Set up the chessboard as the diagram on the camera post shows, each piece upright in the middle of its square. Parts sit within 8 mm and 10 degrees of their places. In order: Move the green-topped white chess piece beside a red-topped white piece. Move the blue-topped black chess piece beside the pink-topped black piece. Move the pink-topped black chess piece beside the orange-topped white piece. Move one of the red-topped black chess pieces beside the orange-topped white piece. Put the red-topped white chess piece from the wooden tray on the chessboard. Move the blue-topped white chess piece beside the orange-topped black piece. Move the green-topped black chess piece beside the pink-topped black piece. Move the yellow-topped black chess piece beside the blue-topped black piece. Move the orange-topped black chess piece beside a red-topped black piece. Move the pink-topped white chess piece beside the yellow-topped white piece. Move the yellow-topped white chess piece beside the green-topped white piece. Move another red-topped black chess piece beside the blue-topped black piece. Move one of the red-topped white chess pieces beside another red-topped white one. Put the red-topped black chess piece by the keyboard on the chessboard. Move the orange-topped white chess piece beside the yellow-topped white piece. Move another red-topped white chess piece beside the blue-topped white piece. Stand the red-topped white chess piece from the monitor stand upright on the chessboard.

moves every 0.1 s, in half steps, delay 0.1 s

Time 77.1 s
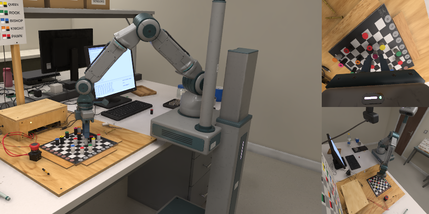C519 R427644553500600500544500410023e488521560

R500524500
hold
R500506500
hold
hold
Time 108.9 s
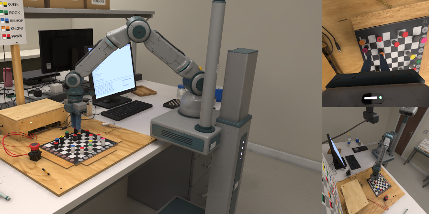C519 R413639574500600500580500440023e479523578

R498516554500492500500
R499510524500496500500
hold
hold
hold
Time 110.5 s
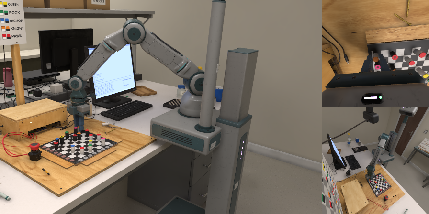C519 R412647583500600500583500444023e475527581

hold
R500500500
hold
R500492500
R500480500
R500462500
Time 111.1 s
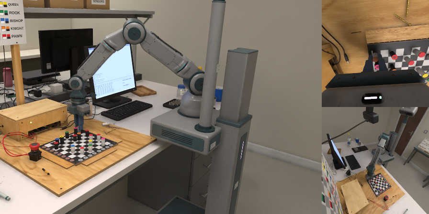C519 R412646583500600500583500444015e476526581

R500448500
R509446489
R521454470
R538466446
R552478427
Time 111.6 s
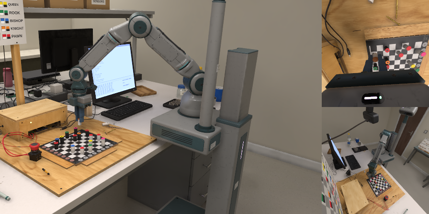C519 R416634577500600500583500444015e483518579

R562490414
R565502409
R557512418e532490451
R548522433e521500458
R533522455
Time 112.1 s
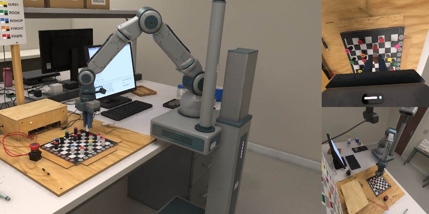C519 R430635557500600500583500444015e492514568

hold
hold
R500500502
R500500500
hold
hold
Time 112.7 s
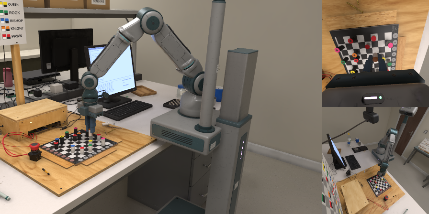C519 R432637554500600500583500444015e492514567

hold
R500522500
R500542500
R500550500
R500540500
R502528500
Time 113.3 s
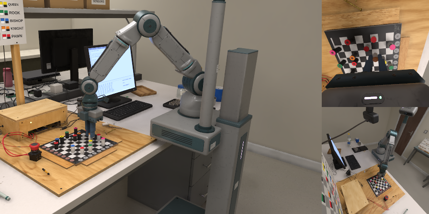C519 R432644554500600500583500444015e488519566

R502518500
R500508500
hold
hold
R500500500
hold
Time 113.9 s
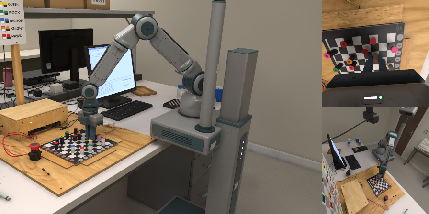C519 R432647554500600500583500444015e487520566

hold
hold
R500500500500500500510
R500500500500500500508
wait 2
R500492500
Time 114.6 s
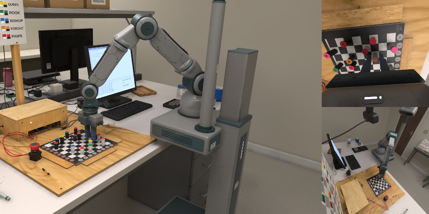C519 R432647554500600500583500444023e487520566

R500474500
R499460492500502500500
R495460469500506500500
R491470441500510500500
R488486412500512500500
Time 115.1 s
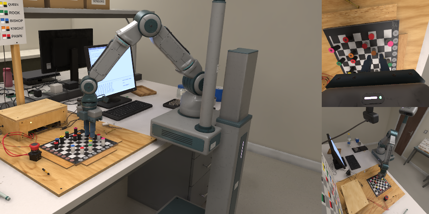C519 R431639546500600500580500440023e491517564

R487500404500514500500
R487512414500514500500
R491516441500510500500
R495510469
hold
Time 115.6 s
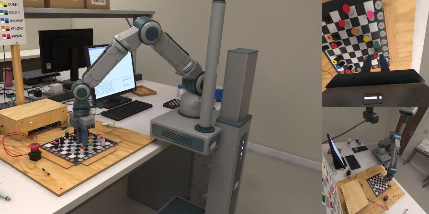C519 R429642531500600501575501434023e490524554

hold
hold
hold
R500516502
R500530502
R500534502
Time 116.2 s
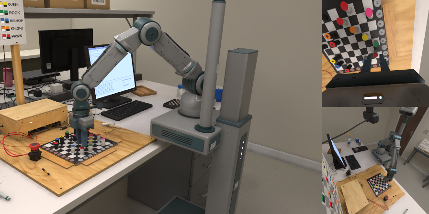C519 R429643531500600500575501434023e489525553

R500524500
R502514500
hold
hold
hold
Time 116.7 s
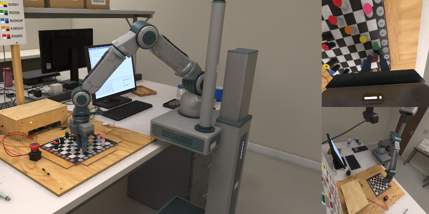C519 R429648531500600500575501434023e488527553

hold
R500500500500500500477
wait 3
R500496502
R500486502
R500472500e512486499
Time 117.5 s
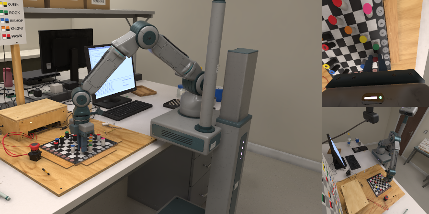C519 R429647531500600500575501434015e488527553

R500456500e520478502
R498446500e519476506
R482452502e507486509
R459468504
R433486505
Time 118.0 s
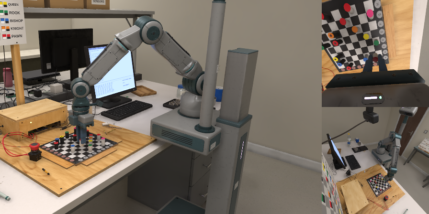C519 R426637531499600500575501434015e490523554

R421496505
R427506504
R443512502
R470510501
R490504501
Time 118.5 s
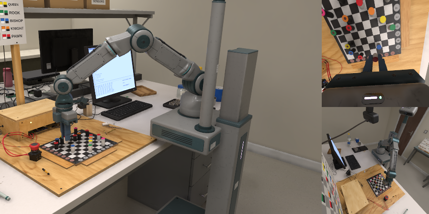C519 R409637532500600501575500434015e481533555

hold
hold
hold
R500522500
R500542500
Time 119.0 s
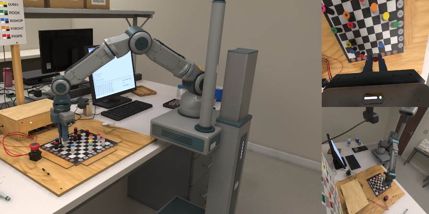C519 R409638532500600500575501434015e481534555

R500550500
R498540500498502500500
R500528500
R500518500
hold
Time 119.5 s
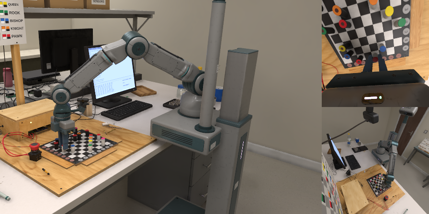C519 R409648532500600500575500433015e478539555

hold
R500502500500500500510
R500502500500500500508
hold
hold
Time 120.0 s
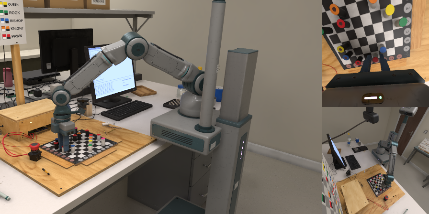C519 R409648531500600500575500433023e478539554

R502494500
R500476500
R502454502
R509444513
R519444526500502500500e527454509
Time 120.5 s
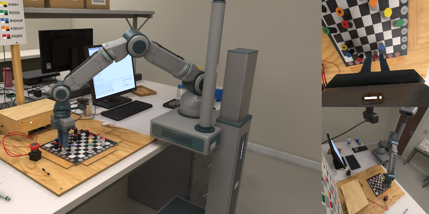C519 R410641532500600500575500433023e480534556

R533446548500506498500e536440518
R549444566500510498500e543428531
R563448587500516500500
R570456598502518500500
R573464603502518500500
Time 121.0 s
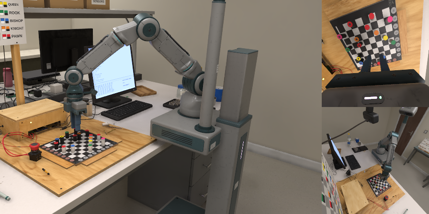C519 R422628550499600500567500426023e492516564

R575468605500518498500
R577474607500520498500
R575476607500520498500
R575480607502520498500e553456544
R574482609502520498500e551460544
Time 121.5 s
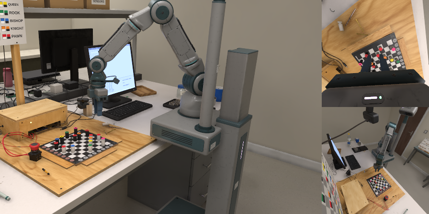C519 R442621577500600500554500416023e505502578

R576486609500520500500e551464546
R574486611500520500500
R574488609502520500500
R575488607502520498500
R571492603500518498500
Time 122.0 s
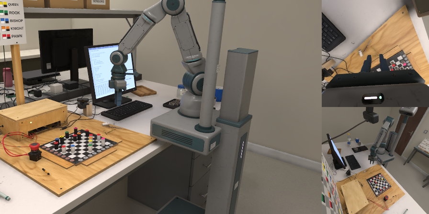C519 R463618606500600500537500407023e518494590

R564492596500518498500
R552494578502514500500
R540496559502510500500
R523498533
R507500513500502498500
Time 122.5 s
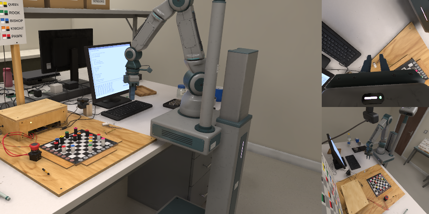C519 R473617621500600500528500404023e525491597

hold
hold
hold
hold
R500500502500502500500
R499500506500504500500
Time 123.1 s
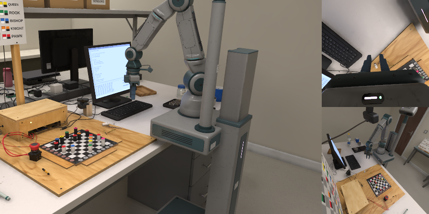C519 R473617621500600500527500404023e525491597

R497502510500508498500
R494502513500510498500
R494504517500512496500
R493504523500514496500e481506510
R491506527500518496500e478508514
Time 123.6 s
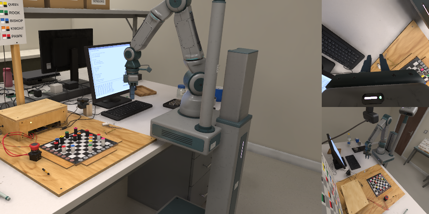C519 R472617625503600500519500402023e521492597

R490508531501522494500e476508517
R490510533501524494500e472510519
R492510537501526494500e471512525
R491512541501528492500e469514529
R493514544499530492500e468516535
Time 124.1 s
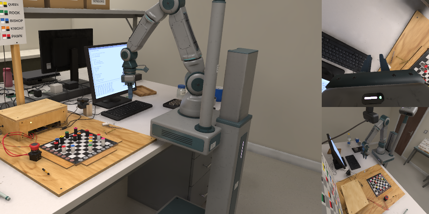C519 R469620634508600500497500400023e514495603

R493516547499534492500e467518541
R494518552499536492500e471520547
R496520554497538492500e474522555
R496522556497540492500e477524562
R500522558495542491500e481526566
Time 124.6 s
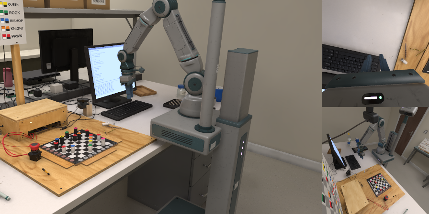C519 R468625647515599494465500406023e506501616

R501524561495542493500e486528573
R505526563495544493500e495530580
R507526565493546493500e503534585
R509524567491548493500e511536586
R512522570491550495500e520536589
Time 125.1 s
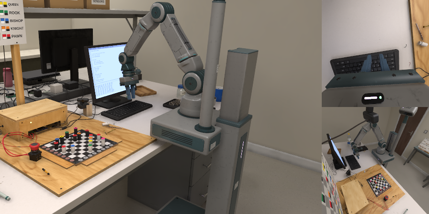C519 R469631663517597482432498427023e505509636

R516522570491552495500e530536590
R520520571491552495500e540538589
R522518573490552497500e551540586
R526516575490552499500e559540583
R532512578490552499500e568542580
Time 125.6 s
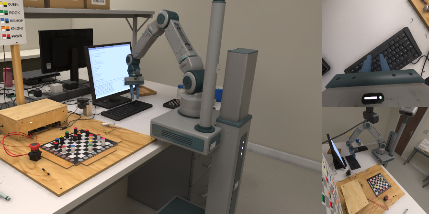C519 R474636681509594468406497465023e516519658

R536508578488552499500e574542575
R539506579488554501500e581542567
R544502577488554501500e588542560
R550498578490552503500e593540551
R554494576490550503500e594540543
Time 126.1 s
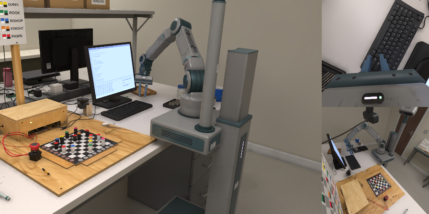C519 R484637701492590458401496511023e536529675

R560494575490550503500e595538535
R562492571490548503500e593538529
R567490568489546505500e592536520
R567488564489544505500e589536514
R570486560489542505500e584534507
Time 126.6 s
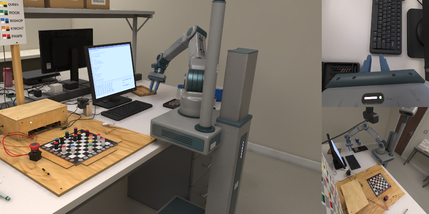C519 R500635719471586458414496551023e560539681

R568486556491540505500e578530503
R567486550491536505500e573528498
R566486544491534505500e567526495
R562488537492530503500e559524493
R557488531494526503500e553520492
